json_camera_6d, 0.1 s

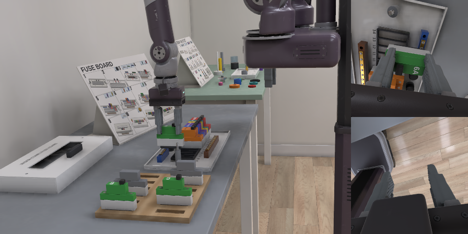R 372 -133 1792, 6 97 22, 40 -23 89, 58. L -18 36 1317, 6 97 22, -97 0 26, 44. Base. Camera 427, -6 -97 -22
{"right": {"position": [0.372, -0.133, 1.792], "rotation": [-0.917, -0.035, 0.398, 0.395, -0.226, 0.890], "gripper": 0.058}, "left": {"position": [-0.018, 0.036, 1.317], "rotation": [-0.250, 0.230, -0.941, -0.966, 0.001, 0.257], "gripper": 0.044}, "base": [0.000, 0.000, 0.000]}

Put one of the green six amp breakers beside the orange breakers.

{"right": {"position": [0.372, -0.133, 1.791], "rotation": [-0.917, -0.036, 0.398, 0.395, -0.226, 0.890], "gripper": 0.058}, "left": {"position": [0.006, 0.031, 1.331], "rotation": [-0.251, 0.234, -0.939, -0.966, 0.003, 0.259], "gripper": 0.034}, "base": [0.000, 0.000, 0.000]}
